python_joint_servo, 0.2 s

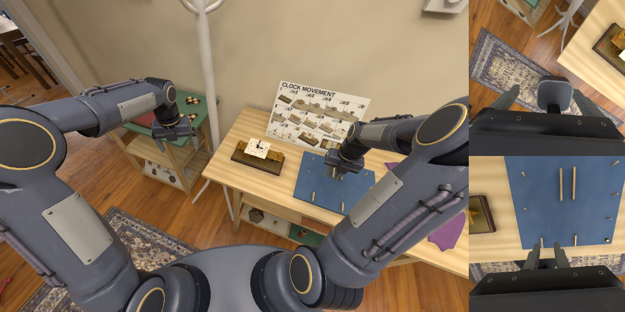R joints 9 18 -26 104 -11 49 3, 378 -430 145, 0 0 -100, -48 -87 0, 28. L joints -16 29 -1 85 -20 72 23, 496 142 250, 0 0 -100, 0 -100 0, 110. Torso joints 505. Base. Camera 49 -10 736, 62 -7 -78, -11 -99 0
right.servo_j([0.157, 0.317, -0.453, 1.821, -0.200, 0.849, 0.047])
right.gripper.move(0.028)
left.servo_j([-0.280, 0.515, -0.010, 1.489, -0.349, 1.253, 0.400])
left.gripper.move(0.110)
torso.move(0.505)
base.move(0.000, 0.000, 0.000)

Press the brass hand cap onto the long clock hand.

right.servo_j([0.273, 0.264, -0.480, 1.838, -0.185, 0.842, -0.110])
